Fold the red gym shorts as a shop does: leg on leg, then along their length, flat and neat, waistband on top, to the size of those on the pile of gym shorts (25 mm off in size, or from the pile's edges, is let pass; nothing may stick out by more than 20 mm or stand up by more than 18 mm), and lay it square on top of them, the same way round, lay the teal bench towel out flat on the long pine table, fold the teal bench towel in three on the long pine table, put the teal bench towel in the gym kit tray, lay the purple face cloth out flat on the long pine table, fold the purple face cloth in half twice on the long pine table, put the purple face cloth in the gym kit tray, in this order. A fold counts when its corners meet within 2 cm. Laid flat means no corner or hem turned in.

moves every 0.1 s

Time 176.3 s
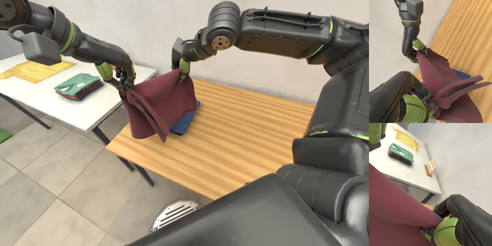C550 R492563354489598514438483576001t522541624i520560626m504556625r487551622l472553609e589526316 L455553324489598514422500437000t517454622i516441626m504447625r487450622l472448609e384524256 E478550

hold
hold
hold
hold
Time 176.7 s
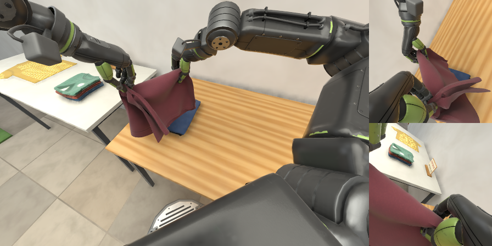C550 R492563354489598514438483576002t523541624i520560626m504556625r487551622l472553609e589526316 L455553324489598514422500437000t517454622i516441626m504447625r487450622l472448609e384524256 E478550

L499499499
hold
hold
hold
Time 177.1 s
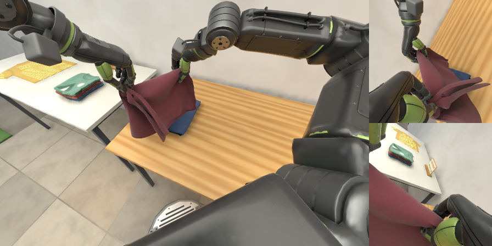C550 R492563354489598514438483576002t523541624i520560626m504556625r487551622l472553609e589527316 L455553324489598514422500437000t517454622i516441626m504447625r487450622l472448609e384524256 E478550

hold
hold
hold
hold
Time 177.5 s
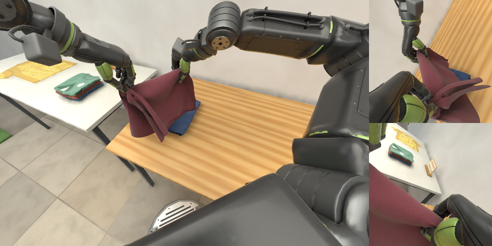C550 R492563354489598514438483576001t523541624i520560626m504556625r487551622l472553609e589526316 L455553324489598514422500437000t517454622i516441626m504447625r487450622l472448609e384524256 E478550

hold
hold
hold
hold
hold
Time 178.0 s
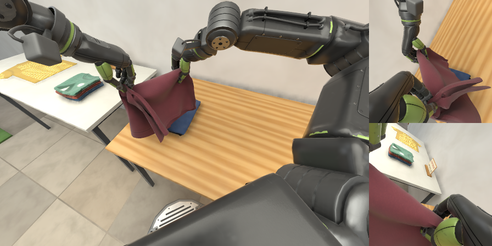C550 R492563354489598514438482576001t523541624i520560626m504556625r487551622l472553609e589526316 L455553324489598514422500437000t517454622i516441626m504447625r487450622l472448609e384524256 E478550

hold
hold
hold
hold
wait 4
